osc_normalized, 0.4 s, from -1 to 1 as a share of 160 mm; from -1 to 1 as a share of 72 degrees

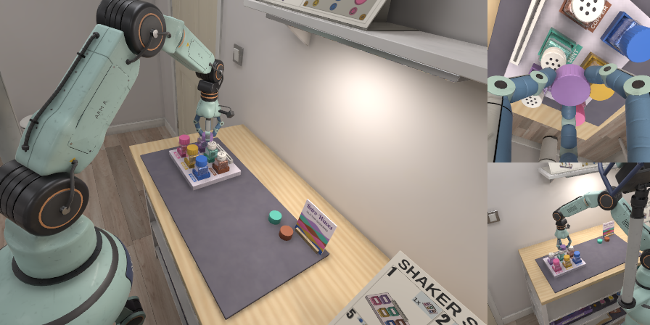R 489 290 154, -1 -1 -100, -100 -2 1, 36, tips 0 -24 146, 24 14 146, -24 14 146. Base. Camera 89 -485 685, 49 64 -60, 84 -54 10

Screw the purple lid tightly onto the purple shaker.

[0.131, 0.464, -0.078, 0.002, -0.003, 0.231, 0.70, 0.000, 0.000, 0.000, 0.000, 0.000, 0.000, 0.000, 0.000, 0.000, 0.000, 0.000, 0.000]
